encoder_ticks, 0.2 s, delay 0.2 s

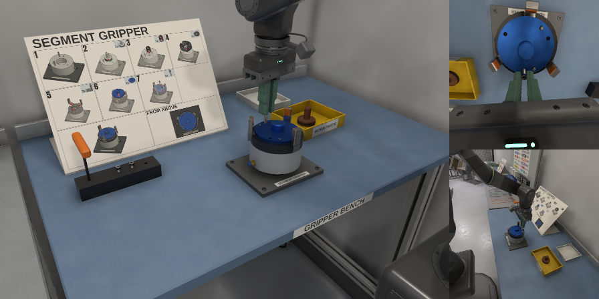R joints -21 29 89 0 63 -168, 514 107 138, 0 0 -100, -17 99 0, 9. Torso joints 438. Base. Camera -38 579 459, 72 -48 -51, -55 -84 1
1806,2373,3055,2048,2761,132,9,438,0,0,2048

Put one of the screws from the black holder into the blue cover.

1806,2378,3060,2049,2753,123,0,438,0,0,2048
